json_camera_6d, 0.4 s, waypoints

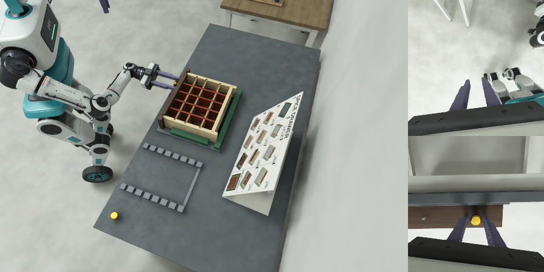R -139 -260 1275, 94 30 -18, 35 -88 32, 45. L -512 -672 1349, 0 51 86, 8 86 -51, 34. Base. Camera 1021, 0 -51 -86
{"right": {"position": [-0.139, -0.260, 1.275], "rotation": [0.060, 0.365, 0.929, 0.347, -0.880, 0.324], "gripper": 0.045}, "left": {"position": [-0.512, -0.672, 1.349], "rotation": [0.997, -0.068, 0.040, 0.079, 0.859, -0.507], "gripper": 0.034}, "base": [0.000, 0.000, 0.000]}

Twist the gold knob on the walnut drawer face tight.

{"right": {"position": [-0.139, -0.260, 1.275], "rotation": [-0.113, 0.742, 0.661, 0.331, -0.599, 0.729], "gripper": 0.045}, "left": {"position": [-0.512, -0.672, 1.349], "rotation": [0.997, -0.068, 0.040, 0.079, 0.858, -0.507], "gripper": 0.034}, "base": [0.000, 0.000, 0.000]}
